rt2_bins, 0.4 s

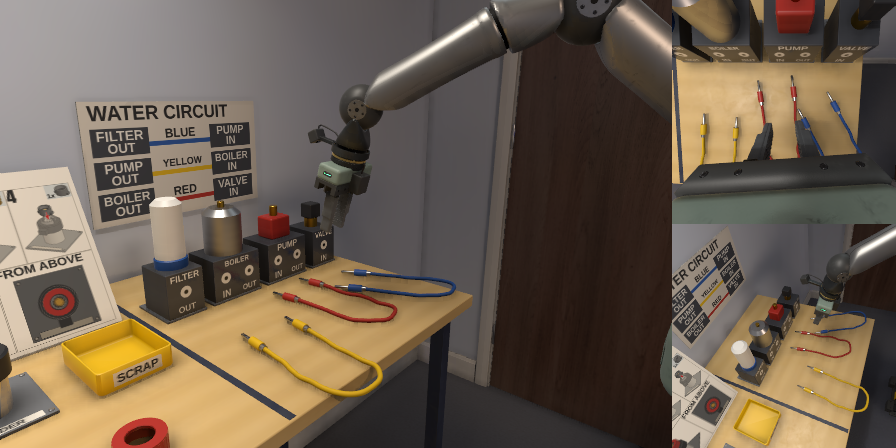R 674 234 156, 27 3 -96, 10 -99 -1, 31. Camera 105 876 386, 64 -73 -26, -75 -66 0

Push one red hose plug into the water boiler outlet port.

0 162 167 91 127 116 132 182
